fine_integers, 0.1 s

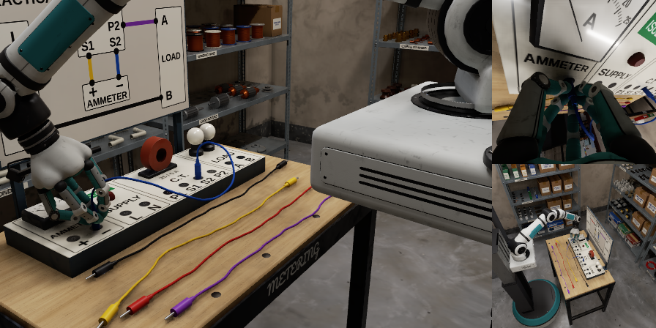R 579 238 869, -25 -39 -89, -40 -79 46, 6, tips 0 -21 141, 11 -2 145, 4 5 143, -5 4 144, -10 -5 146. Base. Camera -137 677 1267, 61 -71 -36, -76 -65 -1
57851,23835,86887,26021,-6391,-2143,609,0,-2053,14135,1075,-233,14535,417,468,14348,-504,383,14441,-964,-453,14598,0,0,0

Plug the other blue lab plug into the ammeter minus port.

57835,23815,87038,25980,-6380,-2165,1843,0,-1019,13604,-1744,540,12257,-1163,-1572,12305,1309,-1743,12190,1920,676,12202,1,12,0
